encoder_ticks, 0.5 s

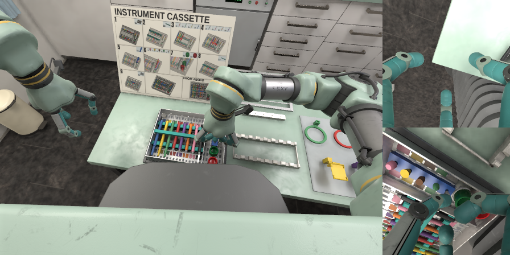R joints 71 25 -84 125 -148 121 62, 360 -67 43, 0 0 -100, -99 10 0, 10, tips 0 0 147, 17 10 108, -17 9 108. L joints 105 71 -104 130 -119 105 -22, 357 331 143, -1 0 -100, 67 -74 0, 69, tips 0 43 147, 37 -21 147, -37 -21 147. Torso joints 421. Base. Head 2 59. Camera 93 4 556, 51 2 -86, 3 -100 0
2852,2336,1090,3473,367,3428,2757,10,0,0,147,17,10,108,-17,9,108,3248,2852,861,3531,694,3246,1797,69,0,43,147,37,-21,147,-37,-21,147,421,0,0,2048,2068,2718

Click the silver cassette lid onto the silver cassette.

2851,2335,1090,3468,367,3425,2754,10,0,-2,148,17,9,108,-17,10,109,3248,2852,861,3531,694,3246,1797,69,0,42,147,37,-21,147,-37,-21,147,421,0,0,2048,2067,2717
